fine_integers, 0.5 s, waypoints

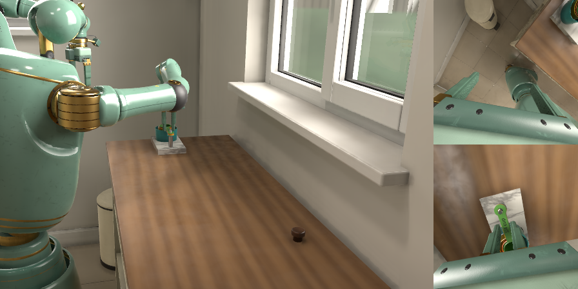R 583 44 86, 0 0 -100, -90 43 0, 21. L 366 303 246, 0 0 -100, 0 -100 0, 110. Base. Camera -349 -1294 541, 63 72 -30, 76 -65 3
58282,4408,8646,-16678,26569,29,2145,36619,30339,24593,-31414,-16,-3,11000,0,0,0

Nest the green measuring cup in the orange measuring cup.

58299,4390,8675,-16676,26556,26,3620,36620,30335,24587,-31414,-15,-9,11000,2,-2,-3
